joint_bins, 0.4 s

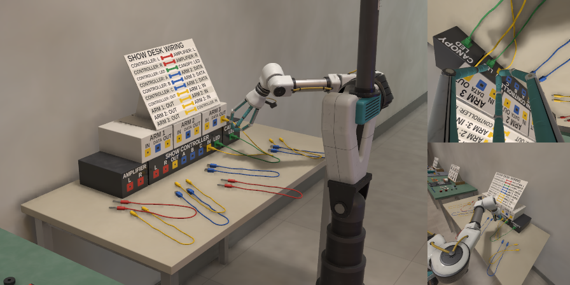R joints 64 70 -68 118 56 -66 -53, 654 -347 132, 55 6 -83, -23 97 -8, 20, tips 0 -35 199, 6 4 200, -6 3 199. Torso joints 352. Base. Camera -625 1613 940, 54 -76 -35, -81 -58 1

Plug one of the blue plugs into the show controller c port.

106 176 126 135 152 182 96 29 128 128 128 128 128 128 128 128 128 128 128 128 128
